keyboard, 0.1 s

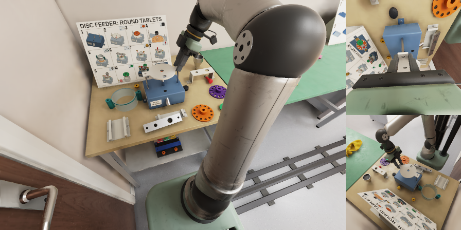R 22 322 519, -42 90 -13, 29 0 -96, 27. Base. Camera 485, 0 79 62, 100 0 0

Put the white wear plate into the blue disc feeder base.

> f1 x27
